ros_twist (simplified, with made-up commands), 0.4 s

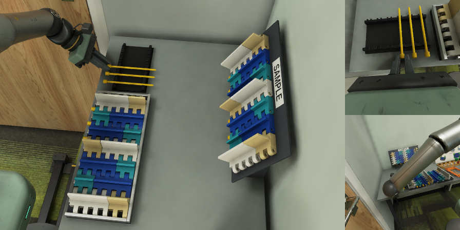R 281 583 843, 64 0 -77, 0 -100 0, 10. Base. Camera 570 -123 1695, -5 53 -84, 99 10 0

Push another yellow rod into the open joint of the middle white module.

twist: {linear: {x: -0.023, y: 0.000, z: 0.071}, angular: {x: 0.00, y: 0.00, z: 0.00}}
gripper: {position: 0.000}
cmd_vel: {linear: {x: 0.000, y: 0.000}, angular: {z: 0.000}}
